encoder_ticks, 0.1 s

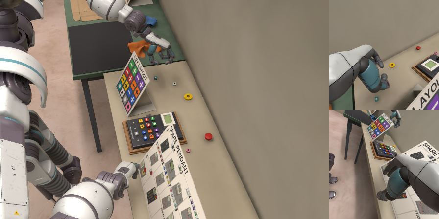R joints 31 90 -73 134 49 -16 3, 310 -293 878, 4 5 -100, 58 81 6, 70, tips 21 13 153, 30 103 155, 6 104 155. L joints 69 73 -87 110 66 -26 40, 599 301 950, -2 -35 -94, -98 21 -6, 12, tips 24 -35 134, 26 -81 135, 9 -54 92. Torso joints 569. Base. Camera 275 -1005 2094, 17 65 -74, 97 -24 1
2398,3071,1216,3568,2606,1863,2081,70,21,13,153,30,103,155,6,104,155,2830,2882,1056,3305,2797,1747,2500,12,24,-35,134,26,-81,135,9,-54,92,569,0,0,2048

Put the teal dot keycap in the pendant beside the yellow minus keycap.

2398,3070,1215,3567,2608,1862,2080,70,21,13,153,30,103,155,6,104,155,2814,2892,1025,3233,3009,1825,2245,13,25,-35,134,26,-81,135,9,-54,93,569,0,0,2048
